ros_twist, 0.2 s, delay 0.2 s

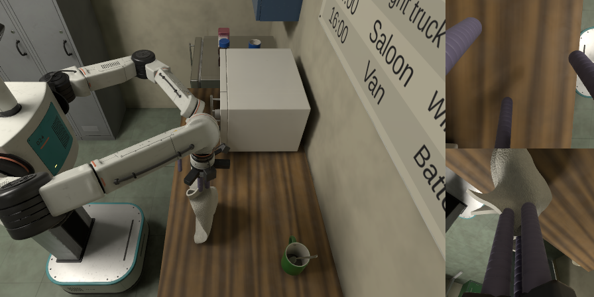R 668 -183 1100, -4 0 -100, 100 0 -4, 12. L 622 19 930, 2 -52 -85, -97 -22 12, 110. Camera 725 -676 1842, 1 66 -75, 100 -1 0

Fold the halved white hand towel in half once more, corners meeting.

right_twist: {linear: {x: 0.022, y: -0.005, z: -0.119}, angular: {x: 0.00, y: 0.07, z: 0.00}}
right_gripper: {position: 0.007}
left_twist: {linear: {x: 0.000, y: 0.000, z: 0.000}, angular: {x: 0.00, y: 0.00, z: 0.00}}
left_gripper: {position: 0.110}
